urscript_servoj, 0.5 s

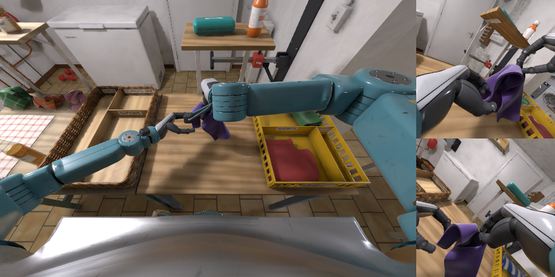R joints 86 21 -90 119 26 -90 88, 487 1 242, 31 5 -95, 94 16 31, 0, tips 16 43 122, 20 59 124, 4 59 124. L joints 35 48 -62 104 135 -2 -6, 468 63 148, 0 -97 -25, -100 0 0, 33, tips 15 -23 124, 21 -72 125, 4 -71 125. Torso joints 340. Base. Head 0 57. Camera 126 0 582, 54 0 -84, 0 -100 0
servoj([1.5082, 0.3627, -1.5652, 2.0825, 0.4519, -1.5683, 1.5290]) # right
rq_move(254) # right
set_thumb([0.016, 0.043, 0.122]) # right
set_index([0.020, 0.059, 0.124]) # right
set_middle([0.004, 0.059, 0.124]) # right
servoj([0.6098, 0.8437, -1.0822, 1.8196, 2.3598, -0.0367, -0.1002]) # left
rq_move(167) # left
set_thumb([0.015, -0.023, 0.124]) # left
set_index([0.021, -0.072, 0.125]) # left
set_middle([0.004, -0.071, 0.125]) # left
set_torso([0.340])
set_base([0.000, 0.000, 0.0000])
set_head([0.0008, 1.0002])

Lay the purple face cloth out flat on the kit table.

rq_move(255) # right
set_thumb([0.017, 0.053, 0.118]) # right
set_index([0.020, 0.051, 0.121]) # right
set_middle([0.004, 0.056, 0.122]) # right
servoj([0.6335, 0.8365, -1.1147, 1.8216, 2.3590, -0.0135, -0.0918]) # left
rq_move(187) # left
set_thumb([0.015, -0.028, 0.124]) # left
set_index([0.021, -0.066, 0.125]) # left
set_middle([0.004, -0.066, 0.125]) # left
